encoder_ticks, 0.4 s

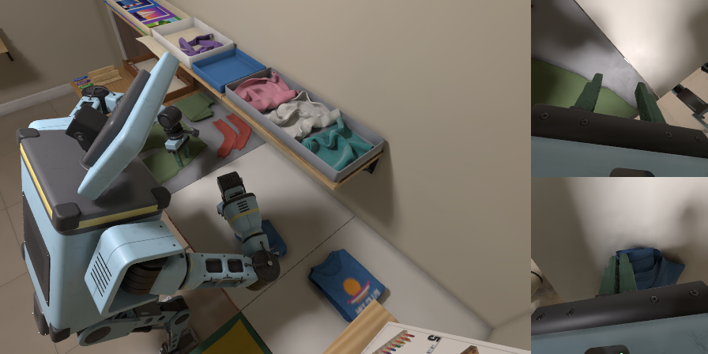R joints 79 26 -69 111 59 -108 159, 419 -102 823, 0 -8 -100, 99 11 -1, 4. L joints 98 64 -81 124 85 -80 4, 407 251 882, 0 -17 -98, -82 -56 10, 50. Torso joints 417. Base. Camera 63 -659 1831, 44 49 -75, 77 -64 3
2948,2342,1263,3313,2718,819,3857,4,3161,2774,1126,3459,3012,1139,2095,50,417,0,0,2048

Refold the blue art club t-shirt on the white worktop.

2943,2267,1226,3280,2694,832,3889,5,3161,2774,1126,3459,3013,1139,2095,50,416,0,0,2048
